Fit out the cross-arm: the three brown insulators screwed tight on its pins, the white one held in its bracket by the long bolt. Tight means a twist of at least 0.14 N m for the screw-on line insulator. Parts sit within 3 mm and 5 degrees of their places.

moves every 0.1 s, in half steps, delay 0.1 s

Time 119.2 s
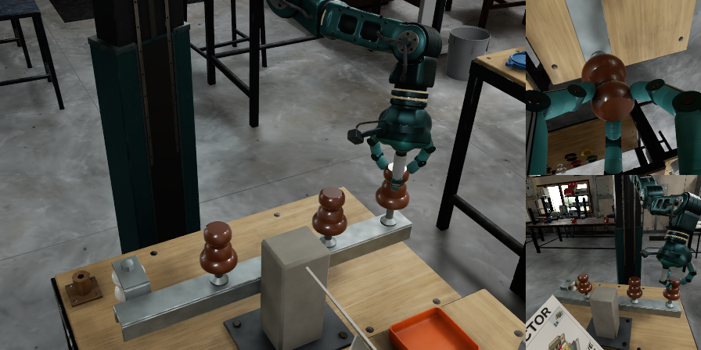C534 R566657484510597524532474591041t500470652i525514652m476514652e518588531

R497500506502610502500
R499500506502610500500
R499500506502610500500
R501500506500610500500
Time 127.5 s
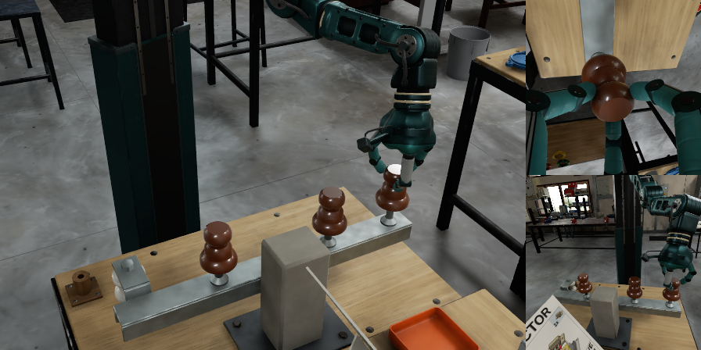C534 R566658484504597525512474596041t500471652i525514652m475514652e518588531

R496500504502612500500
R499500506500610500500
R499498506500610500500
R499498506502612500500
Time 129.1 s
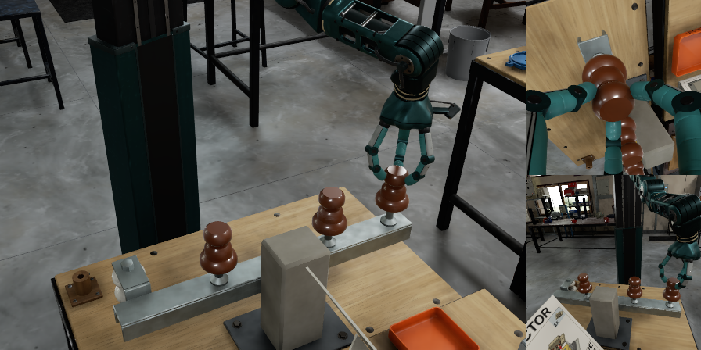C534 R566658485490597476463474411041t500472651i525514652m475514652e519583528

R502500498498610500500
R502500496498610500500
R500500496498612500500
R498500496498612500500
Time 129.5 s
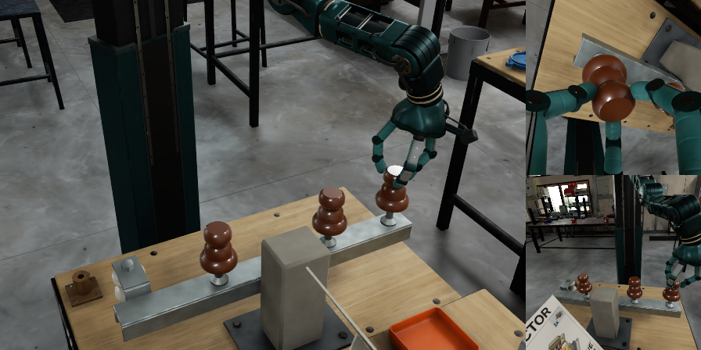C534 R567658485475597493409474469041t500472651i525514652m475514652e518586529

R498500498498608500500
R498500498498586500500
R498498500498558500500t500513495i481489490
R498498500498530502500
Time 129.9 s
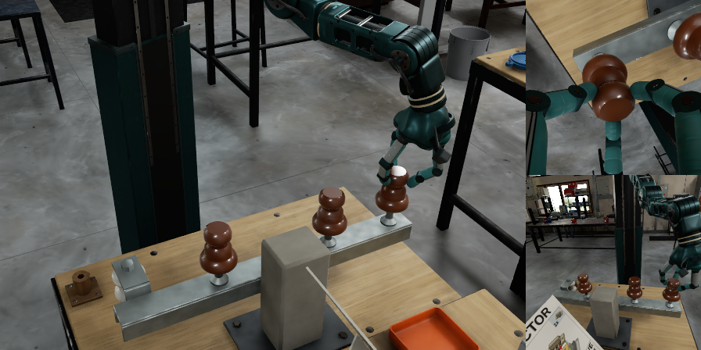C534 R567658484478597512413474542041t500472651i525514652m475514652e517588530

R500498502498510502500
R500498502
hold
R500498502500500500500
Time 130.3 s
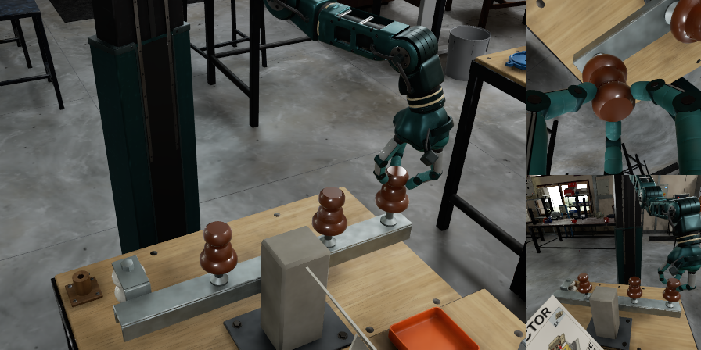C534 R567658484479597515420475554041t500472651i525515652m475514652e517589530

hold
hold
hold
R500498502498498502500t500511496i483490492m516491493
R500498502498496502500t500505499i493496498m507496498
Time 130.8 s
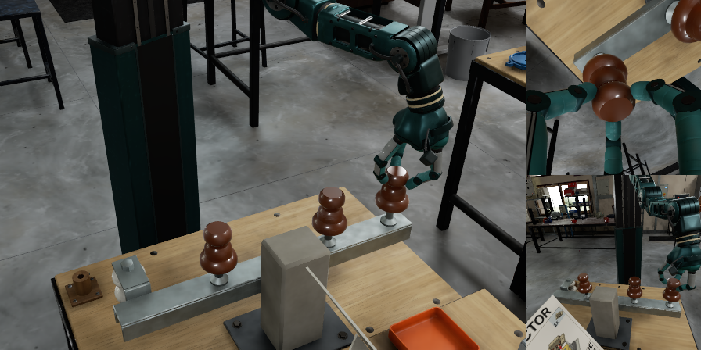C534 R567658484480597515420475554041t500472651i525515652m475514652e517589530

R500498502500494502500t500499500i501500500m499500500
R500498502500490502500t500499500
R500500502500472502500t500498500i501500500m498501500
R498500502498450502500t500498500i501500500m498501500
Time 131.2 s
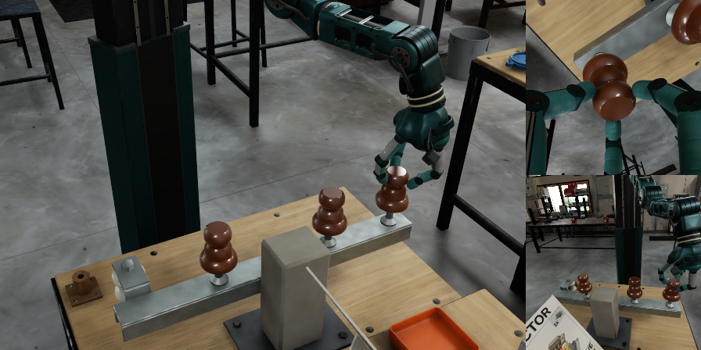C534 R567658485479597514418474551045t500470652i528516653m474515652e517588530

R498500502498422502500t500496500i502501500m496502500
R498500504500400502500i502501499
R500498502500392500500t500499500
R498500502500392500500t500499500i502501500m498501500
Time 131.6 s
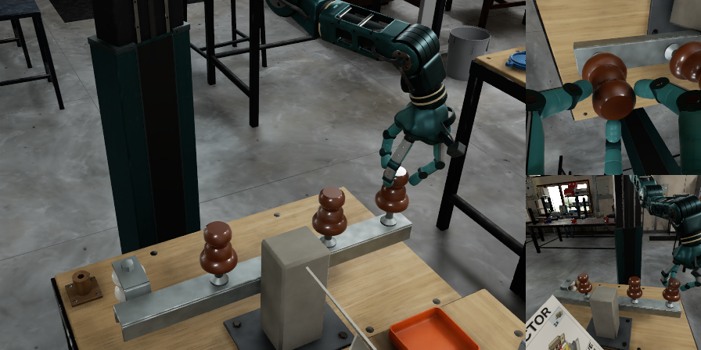C534 R567658485473596500404473499051t500466652i529517652m471517652e518587530

R496500502500392502500
R496500502500390502500t500499500
R498498502500392500500t500499500m499501500
R496500500500392500500
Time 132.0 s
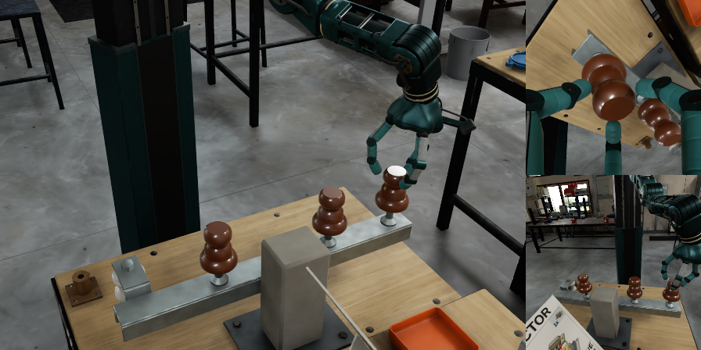C534 R566658485480596481429472436054t500465652i531518652m470518652e519585529

R496500500500392500500
R496500500500392500500
R496500500500390502500
R496500498500390502500
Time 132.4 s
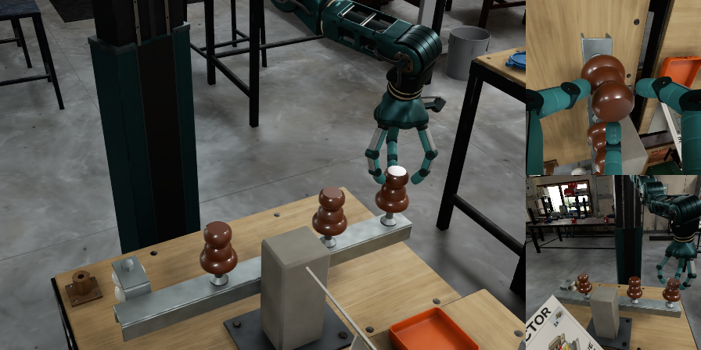C534 R566658485504596472510472405055t500464652i531518652m469518652e519585529

R498498498500392500500
R498498498500392500500
R498500498500390502500
R500500498500390502500
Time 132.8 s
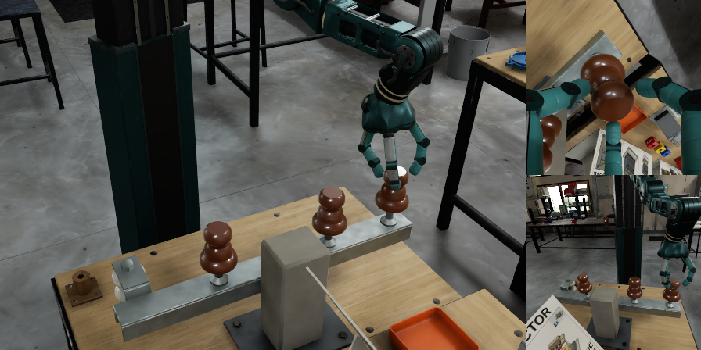C534 R566658485523596484577472443055t500464652i531518652m469518652e519584528

R500500498500392500500
R500500498498392500500
R502500498498392500500
R504500498500392500500
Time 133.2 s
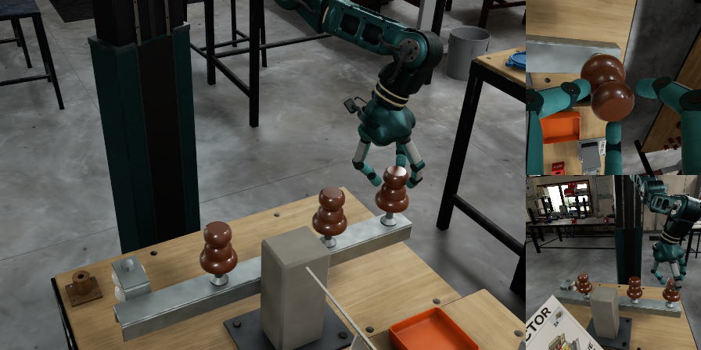C534 R566658484527596506594472520055t500464652i531518652m469518652e519584529

R504500498500390500500
R504500498498390500500
R504500498498392500500
R504500500500392500500
